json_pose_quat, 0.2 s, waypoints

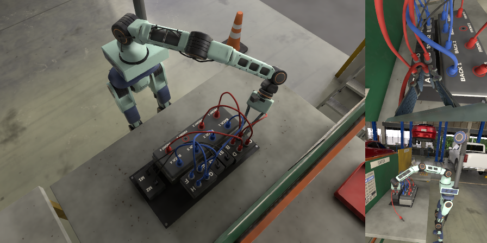R 651 163 170, 17 -66 -73, -97 -24 -1, 16. Base. Camera 881 -370 1161, -39 31 -87, 63 78 -1
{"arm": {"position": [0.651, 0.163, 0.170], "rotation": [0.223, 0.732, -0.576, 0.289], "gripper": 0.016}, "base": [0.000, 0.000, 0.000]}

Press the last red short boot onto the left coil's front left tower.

{"arm": {"position": [0.650, 0.164, 0.160], "rotation": [0.220, 0.734, -0.576, 0.284], "gripper": 0.007}}
